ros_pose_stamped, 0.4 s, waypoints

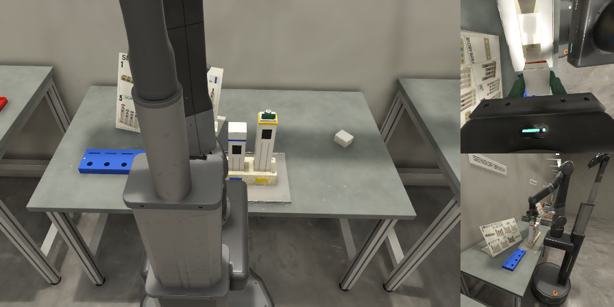R 322 79 300, -10 -1 -100, -100 0 10, 46. Base. Camera -457 -77 926, 70 0 -72, 2 -100 2
pose: {position: {x: 0.3221, y: 0.0793, z: 0.3000}, orientation: {x: 0.707, y: -0.705, z: -0.032, w: 0.037}}
gripper: {position: 0.0464}
base: {forward: 0.0000, left: 0.0000, turn_left: 0.000}

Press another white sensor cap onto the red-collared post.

pose: {position: {x: 0.3221, y: 0.0792, z: 0.2973}, orientation: {x: 0.704, y: -0.710, z: 0.000, w: 0.004}}
gripper: {position: 0.0364}
base: {forward: -0.0001, left: 0.0000, turn_left: 0.000}
